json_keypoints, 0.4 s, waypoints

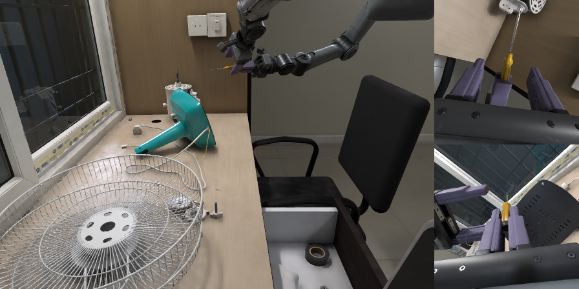R 515 146 262, 62 78 4, 61 -45 -65, 12. L 516 193 284, 61 -46 -64, 52 -37 76, 64. Base. Camera -49 1216 461, 49 -78 -40, -85 -52 -3
{"right": {"points": [440.6, 52.1, 257.3, 505.0, 153.6, 272.1, 524.9, 138.9, 251.2]}, "left": {"points": [442.4, 247.7, 361.6, 538.0, 177.3, 316.2, 494.1, 208.6, 252.3]}, "base": [0.0, 0.0, 0.000]}

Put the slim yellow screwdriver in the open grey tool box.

{"right": {"points": [440.6, 52.1, 257.2, 508.7, 150.8, 268.0, 521.0, 141.7, 255.1]}, "left": {"points": [459.5, 234.8, 344.1, 547.8, 169.8, 287.9, 518.6, 190.7, 245.4]}}
